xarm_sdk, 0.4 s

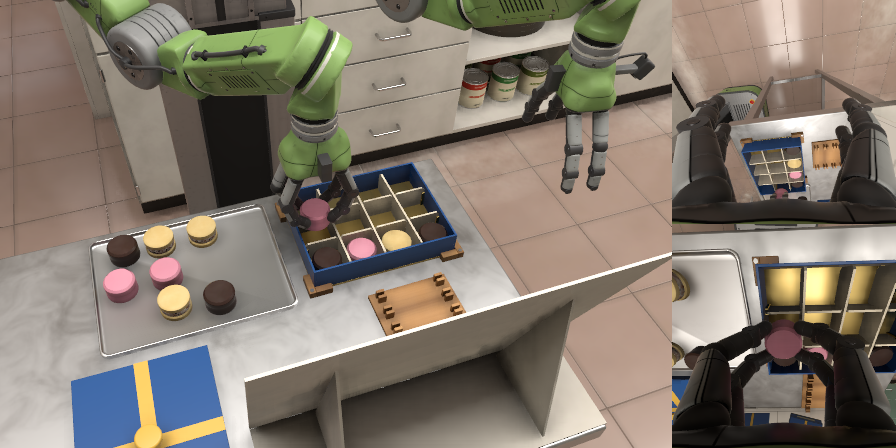R 403 54 958, 0 -1 -100, -5 100 -1, 22, tips 19 -20 145, 18 19 145, -18 19 146, -18 -20 145. L 447 401 1034, 0 0 -100, 99 -13 0, 126, tips 19 73 147, 18 -74 146, -18 -74 146, -18 74 146. Base. Camera 1014 -100 1630, -64 19 -75, 28 96 1
right.set_servo_cartesian([403.1, 54.0, 958.1, -179.7, -0.1, -177.4])
right.set_gripper_position(151)
right.move_thumb(19.0, -19.7, 145.3)
right.move_index(18.4, 18.6, 145.1)
right.move_middle(-18.4, 19.4, 145.6)
right.move_ring(-18.4, -20.0, 145.4)
left.set_servo_cartesian([447.4, 400.9, 1034.5, -179.9, -0.2, 82.8])
left.set_gripper_position(850)
left.move_thumb(18.7, 73.5, 146.7)
left.move_index(18.4, -73.9, 146.4)
left.move_middle(-18.4, -74.3, 146.3)
left.move_ring(-18.4, 74.2, 146.3)
base.move(0.0, 0.0, 0.0)

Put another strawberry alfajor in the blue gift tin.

right.set_servo_cartesian([403.5, 54.1, 942.3, -180.0, 0.0, -177.4])
right.set_gripper_position(51)
right.move_thumb(18.3, -6.4, 140.2)
right.move_index(19.4, 1.6, 139.1)
right.move_middle(-17.4, -0.6, 137.6)
right.move_ring(-17.4, 0.0, 137.4)
left.set_servo_cartesian([447.4, 400.8, 1034.5, -179.9, -0.1, 82.8])
left.move_index(18.4, -73.6, 146.4)
left.move_middle(-18.4, -74.5, 146.2)
left.move_ring(-18.4, 74.3, 146.1)
base.move(-0.1, 0.0, 0.0)
